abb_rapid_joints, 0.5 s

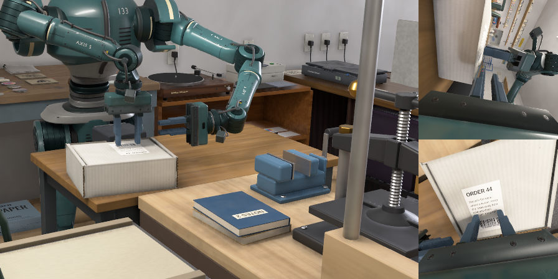R joints 101 15 -113 78 106 -73 -119, 517 -59 100, -1 0 -100, -5 -100 0, 40. L joints 69 42 -98 79 3 55 -28, 484 50 114, -6 -100 -4, 0 -4 100, 15. Torso joints 419. Base. Camera 2058 -593 561, -86 43 -27, 44 90 4
T_ROB_R: MoveAbsJ [101.3,15.4,-113.3,77.8,106.0,-73.2,-119.5], vmax, fine, tool0;
T_ROB_R: g_MoveTo 39.9;
T_ROB_L: MoveAbsJ [68.9,41.8,-97.6,78.9,2.6,55.1,-28.0], vmax, fine, tool0;
T_ROB_L: g_MoveTo 15.0;
Set_torso [418.8];
Set_base [0.0,0.0,0.0];

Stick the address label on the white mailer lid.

T_ROB_R: MoveAbsJ [100.6,15.9,-113.6,79.7,104.9,-72.2,-118.0], vmax, fine, tool0;
T_ROB_R: g_MoveTo 42.1;
